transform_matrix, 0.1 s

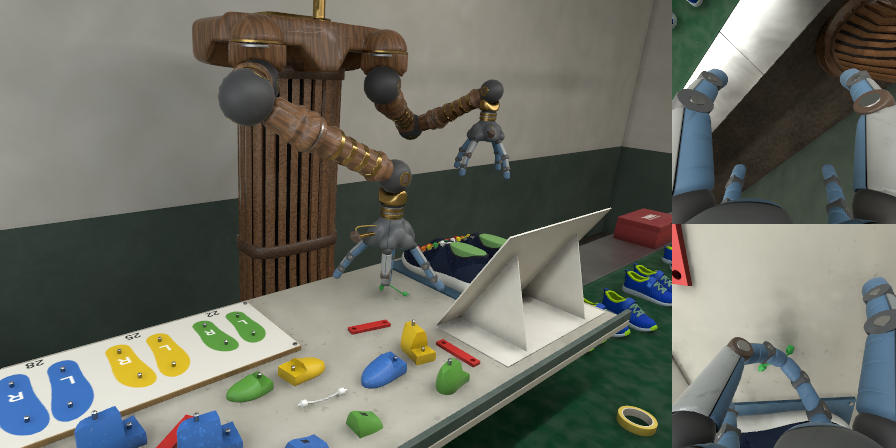R 520 -108 31, 1 0 -100, -64 77 0, 0, tips 0 -8 166, 132 0 168, 0 7 167, -136 0 166. L 266 604 220, 0 0 -100, 0 -100 0, 195, tips 0 110 179, 110 0 179, 0 -110 179, -110 0 179. Base. Camera 1336 -947 557, -74 60 -31, 62 79 4
right matrix: -0.767 -0.642 0.007 0.520 -0.642 0.767 0.004 -0.108 -0.008 -0.001 -1.000 0.031; gripper: 0.000; thumb: 0.000 -0.008 0.166; index: 0.132 0.000 0.168; middle: 0.000 0.007 0.167; ring: -0.136 0.000 0.166
left matrix: 1.000 0.000 -0.001 0.266 0.000 -1.000 -0.002 0.604 -0.001 0.002 -1.000 0.220; gripper: 0.195; thumb: 0.000 0.110 0.179; index: 0.110 0.000 0.179; middle: 0.000 -0.110 0.179; ring: -0.110 0.000 0.179
base: 0.000 0.000 0.000

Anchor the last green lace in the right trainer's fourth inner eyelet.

right matrix: -0.767 -0.642 0.001 0.521 -0.642 0.767 0.001 -0.107 -0.001 0.000 -1.000 0.022; thumb: 0.000 -0.002 0.160; index: 0.131 0.000 0.169; middle: 0.000 0.000 0.162; ring: -0.137 0.000 0.165
left matrix: 1.000 0.000 -0.003 0.267 0.000 -1.000 -0.002 0.605 -0.003 0.002 -1.000 0.220
